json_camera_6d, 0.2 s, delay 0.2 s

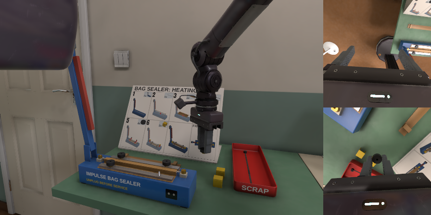R 134 125 641, 0 98 18, -37 -17 91, 24. L -387 -207 779, 0 98 18, 94 6 -33, 110. Base. Camera 341, 0 -98 -18
{"right": {"position": [0.134, 0.125, 0.641], "rotation": [-0.929, 0.066, -0.364, -0.370, -0.170, 0.913], "gripper": 0.024}, "left": {"position": [-0.387, -0.207, 0.779], "rotation": [0.339, -0.172, 0.925, 0.941, 0.061, -0.333], "gripper": 0.110}, "base": [0.000, 0.000, 0.000]}

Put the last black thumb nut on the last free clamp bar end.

{"right": {"position": [0.120, 0.122, 0.628], "rotation": [-0.778, 0.113, -0.618, -0.628, -0.141, 0.765], "gripper": 0.020}, "left": {"position": [-0.387, -0.207, 0.779], "rotation": [0.339, -0.173, 0.925, 0.941, 0.061, -0.333], "gripper": 0.110}, "base": [0.000, 0.000, 0.000]}
